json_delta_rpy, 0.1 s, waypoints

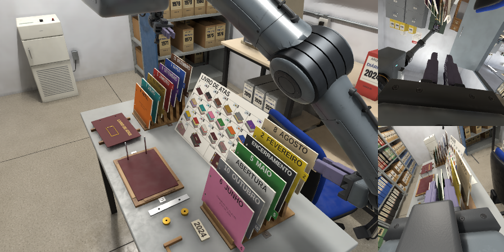R 287 -523 324, -3 99 -14, 98 0 -20, 17. L 370 481 364, -4 -99 -12, 99 -2 -11, 17. Base. Camera -231 -797 773, 40 72 -57, 88 -48 0

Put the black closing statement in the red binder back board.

{"right": {"position": {"x": 0.2, "y": -0.5, "z": 0.4}, "rotation": {"roll": 0.0, "pitch": 0.3, "yaw": -0.2}}, "left": {"position": {"x": -16.2, "y": 28.4, "z": 3.2}, "rotation": {"roll": 1.2, "pitch": 5.3, "yaw": 1.1}}, "base": {"forward": 0.4, "left": -0.3, "turn_left": 0.0}}
